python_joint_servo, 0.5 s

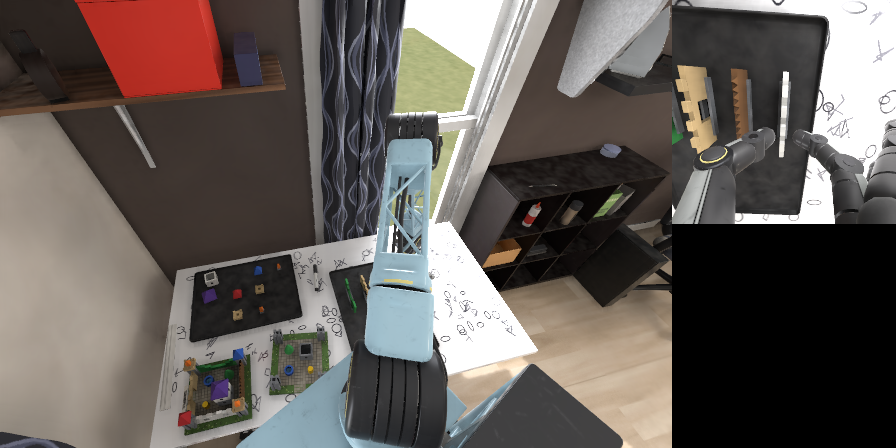R joints 47 67 -10 102 39 14 24, 403 -501 88, -1 0 -100, -39 -92 0, 23, tips 0 -24 176, 30 125 157, 0 22 178, -30 125 157. Torso joints 721. Base. Camera 4 153 1164, 55 -43 -72, -62 -79 0
arm.servo_j([0.822, 1.177, -0.177, 1.780, 0.686, 0.250, 0.413])
arm.gripper.move(0.023)
arm.move_thumb(0.000, -0.024, 0.176)
arm.move_index(0.030, 0.125, 0.157)
arm.move_middle(0.000, 0.022, 0.178)
arm.move_ring(-0.030, 0.125, 0.157)
torso.move(0.721)
base.move(0.000, 0.000, 0.000)

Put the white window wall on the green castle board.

arm.servo_j([0.831, 1.207, -0.164, 1.762, 0.689, 0.233, 0.409])
arm.gripper.move(0.011)
arm.move_thumb(0.000, -0.019, 0.174)
arm.move_index(0.030, 0.120, 0.161)
arm.move_middle(0.000, 0.013, 0.175)
arm.move_ring(-0.030, 0.122, 0.159)
